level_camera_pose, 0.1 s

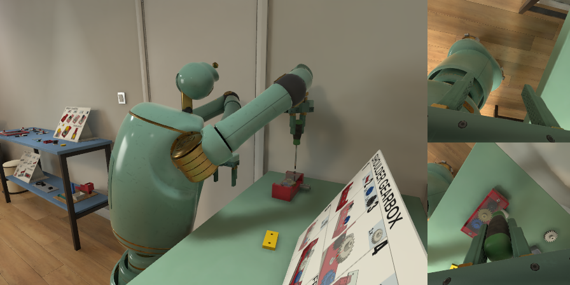R 328 170 931, 1 100 0, 95 -1 32, 29. L 37 370 916, -1 100 1, 82 1 -57, 75. Base. Camera 399, 0 22 98, 100 2 0
R582543483501600500595499532029 L509592479499600501582501443075 B500500500

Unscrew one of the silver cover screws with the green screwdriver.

R582545483501600500594499535020
